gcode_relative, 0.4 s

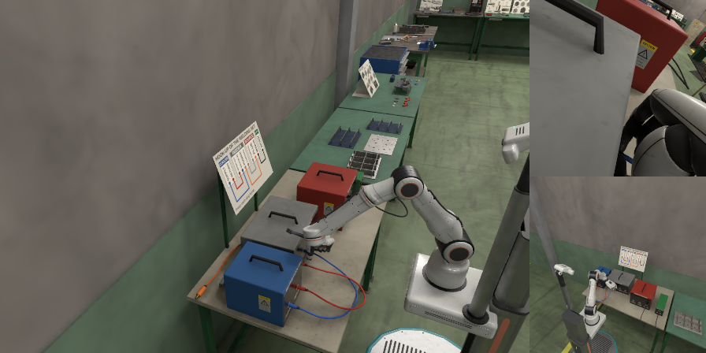R 623 52 62, 16 -3 -99, -5 -100 2, 0, tips 22 54 153, 26 78 156, 9 64 89, -14 60 79, -31 59 72. Base. Camera 198 1335 1318, 39 -76 -52, -90 -44 -3

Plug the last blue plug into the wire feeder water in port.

G91 G1 X-5.2 Y0.2 Z0.2
M100 (base) -0.4 0.0 0.0
